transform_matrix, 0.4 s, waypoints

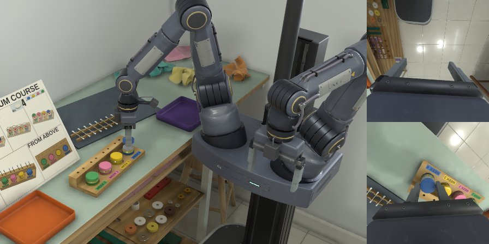R 307 -374 76, 0 0 -100, 71 70 0, 41. L 396 204 264, 0 0 -100, 0 100 0, 110. Base. Camera 1292 570 977, -69 -50 -52, -61 79 5
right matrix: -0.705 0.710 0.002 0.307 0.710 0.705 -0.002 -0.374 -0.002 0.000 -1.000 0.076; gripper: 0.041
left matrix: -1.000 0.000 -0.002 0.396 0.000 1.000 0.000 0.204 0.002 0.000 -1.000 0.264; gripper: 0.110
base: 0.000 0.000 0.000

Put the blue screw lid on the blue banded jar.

right matrix: -0.705 0.709 -0.002 0.310 0.709 0.705 0.002 -0.374 0.003 0.000 -1.000 0.054; gripper: 0.031
left matrix: -1.000 0.000 -0.001 0.396 0.000 1.000 0.000 0.204 0.001 0.000 -1.000 0.264
